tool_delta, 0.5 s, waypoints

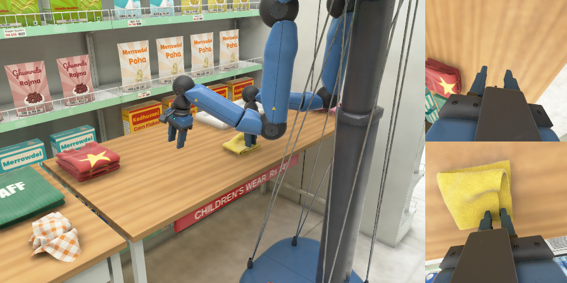R 160 624 1425, 4 100 3, 73 -5 68, 23. L -140 511 1188, -18 97 19, 68 26 -69, 40. Base. Camera 1454, -1 40 92, 100 1 0

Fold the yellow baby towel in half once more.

R500495501499500500492 L500500500500500500500 B500500500
